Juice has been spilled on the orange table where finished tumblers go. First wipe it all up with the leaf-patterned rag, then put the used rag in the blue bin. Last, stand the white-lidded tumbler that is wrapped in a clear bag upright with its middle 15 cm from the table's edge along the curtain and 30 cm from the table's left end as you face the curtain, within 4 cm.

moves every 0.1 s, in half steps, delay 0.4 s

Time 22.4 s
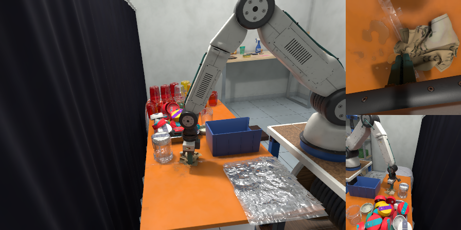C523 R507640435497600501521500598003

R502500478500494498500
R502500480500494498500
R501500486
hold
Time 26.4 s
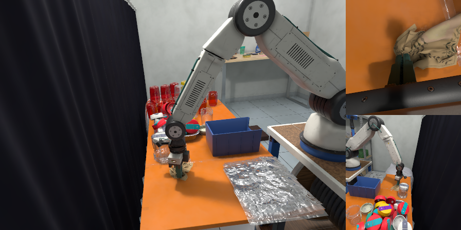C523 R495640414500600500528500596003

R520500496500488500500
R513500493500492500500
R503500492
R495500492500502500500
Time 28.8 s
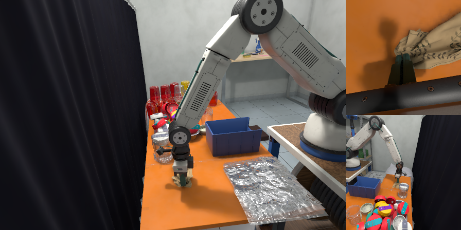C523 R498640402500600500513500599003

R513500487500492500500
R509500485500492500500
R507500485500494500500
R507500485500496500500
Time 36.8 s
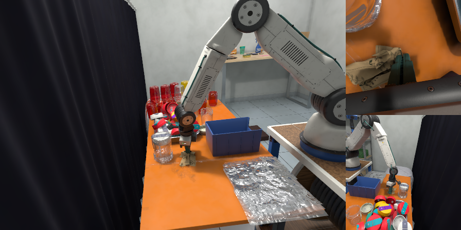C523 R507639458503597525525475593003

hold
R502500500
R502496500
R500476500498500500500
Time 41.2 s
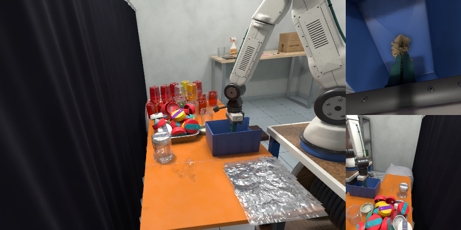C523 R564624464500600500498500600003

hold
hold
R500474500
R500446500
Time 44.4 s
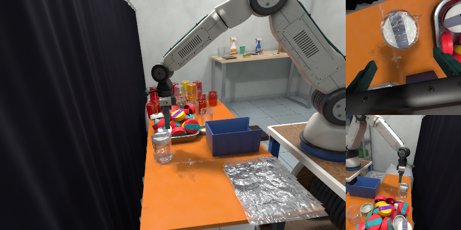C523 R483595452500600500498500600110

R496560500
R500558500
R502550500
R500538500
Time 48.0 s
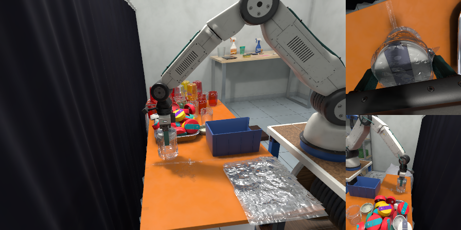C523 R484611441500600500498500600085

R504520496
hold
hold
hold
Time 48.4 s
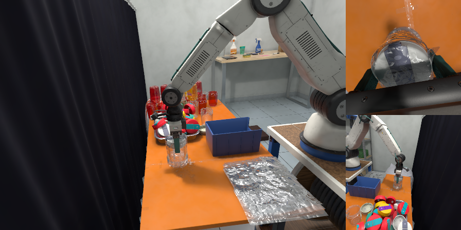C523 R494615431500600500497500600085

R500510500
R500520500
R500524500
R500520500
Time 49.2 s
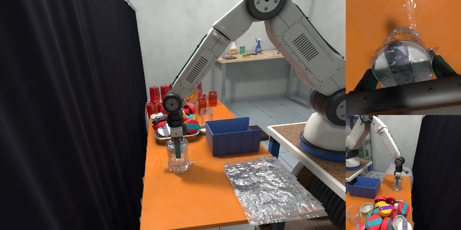C523 R494620431500600500497500600085

hold
hold
hold
hold
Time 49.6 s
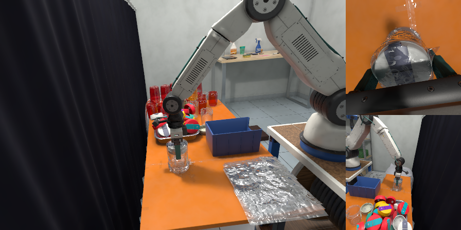C523 R494621431500600500498500600085

hold
hold
hold
R500474500
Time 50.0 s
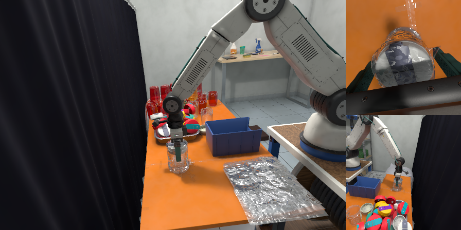C523 R494621431500600500498500600110

R500448500
R500426500
R502418500
R506412500
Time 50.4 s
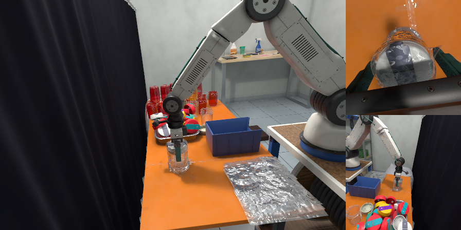C523 R494621431500600500498500600110

R512416501
R536424501
R564434501
R578442502
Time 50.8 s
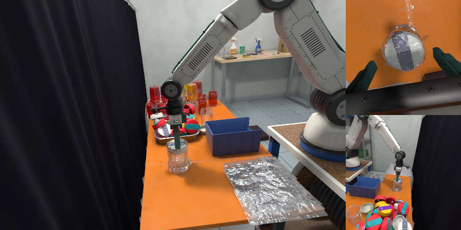C523 R494604431500600500497500600110

R578452502
R562466501
R540480499
R520492500
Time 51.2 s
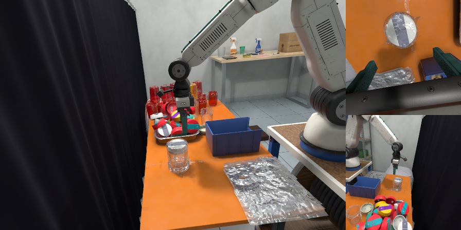C523 R504588431500600500498500600110

hold
hold
hold
hold
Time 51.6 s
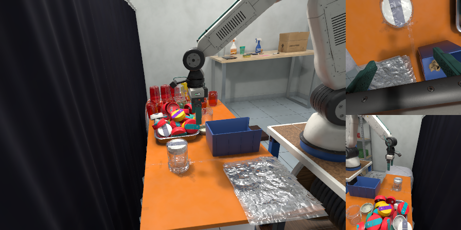C523 R516581431500600500497500600110

hold
R500498500
hold
hold
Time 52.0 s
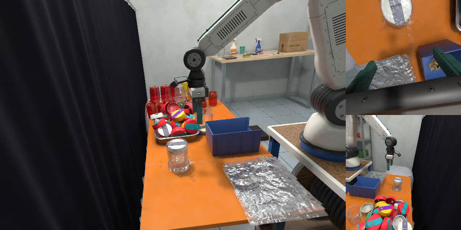C523 R516581431500600500497500600110

hold
hold
hold
hold
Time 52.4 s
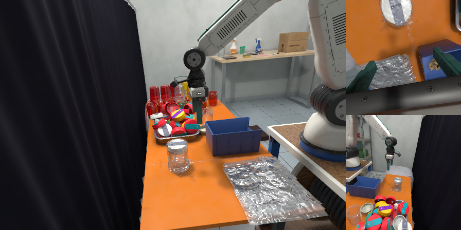C523 R516581431500600500497500600110

hold
hold
hold
hold
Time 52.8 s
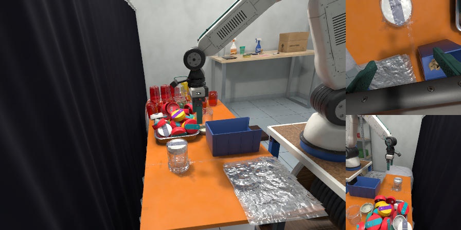C523 R516581431500600500497500600110

hold
hold
hold
hold
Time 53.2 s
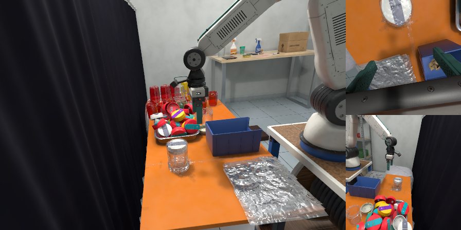C523 R516581431500600500497500600110

done
